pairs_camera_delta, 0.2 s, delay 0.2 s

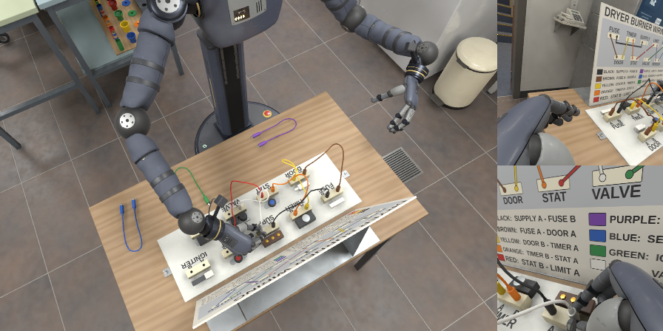R 35 198 1117, 61 -9 79, 58 72 -37, 3, tips 14 33 124, 17 56 126, 7 46 62, -10 43 56, -22 41 51. L 422 -164 1182, -74 52 43, -27 -81 53, 96, tips 15 12 123, 21 -106 124, 4 -106 125, -13 -107 122, -28 -104 102. Camera 1131, -4 -46 -89

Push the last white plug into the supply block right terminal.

R: position x=+0 y=+0 z=-1 grip=+10 thumb thumb_x=+1 thumb_y=-8 thumb_z=+0 index index_x=-2 index_y=+9 index_z=+0 middle middle_x=+0 middle_y=-2 middle_z=+4 ring ring_x=+0 ring_y=-1 ring_z=+2 little little_x=+0 little_y=-1 little_z=+1 | L: position x=+0 y=+0 z=+0 rotation rx=-0.1 ry=+0.0 rz=+0.0
